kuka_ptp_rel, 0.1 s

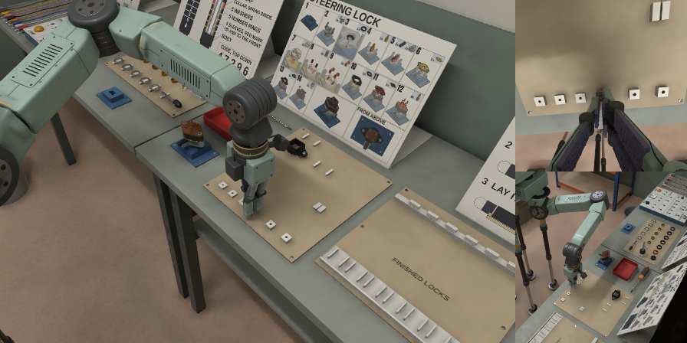R joints -21 107 92 112 75 82 -77, 600 -266 30, 0 0 -100, -20 -98 0, 3. Torso joints 600. Base. Camera 154 -678 682, 55 49 -68, 66 -75 0

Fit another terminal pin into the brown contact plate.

PTP_REL {A1 -0.09, A2 0.39, A3 -0.50, A4 -0.11, A5 -0.54, A6 0.35, A7 0.12}
GRIP(0.0)
